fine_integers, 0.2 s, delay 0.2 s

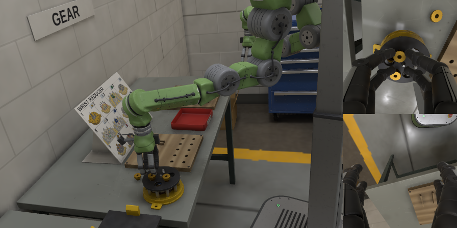R 377 -371 144, 0 0 -100, 0 100 0, 126, tips 18 -74 147, 18 74 147, -18 74 147, -18 -74 147. L 363 623 91, 0 0 -100, 45 -90 0, 15, tips 18 16 146, 18 -16 147, -18 -15 147, -18 16 146. Base. Camera -292 1336 761, 54 -72 -44, -83 -54 -14
37664,-37129,14437,-5,-31406,11,12610,1843,-7383,14668,1842,7364,14674,-1842,7364,14674,-1842,-7364,14674,36307,62310,9104,30570,7189,43,1520,1833,1557,14642,1842,-1563,14677,-1842,-1546,14667,-1842,1600,14647,0,0,0

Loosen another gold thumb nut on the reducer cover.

37655,-37143,14427,-5,-31416,-11,12610,1843,-7381,14669,1842,7362,14675,-1842,7362,14675,-1842,-7362,14675,36194,62308,7891,30641,6919,17,1548,1833,1575,14675,1842,-1572,14692,-1842,-1575,14677,-1842,1633,14693,-1,-1,-2
